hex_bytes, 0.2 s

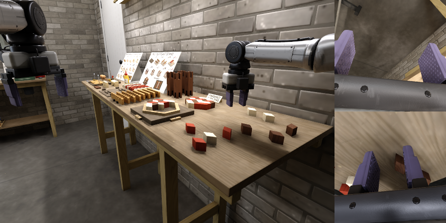R 244 185 648, 0 100 0, 100 0 5, 36. L -318 96 449, 0 100 0, 57 0 82, 94. Base. Camera 274, -1 31 95, 100 3 0

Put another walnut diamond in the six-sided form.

6AAA098018008008009C9800800800800800800000800800800
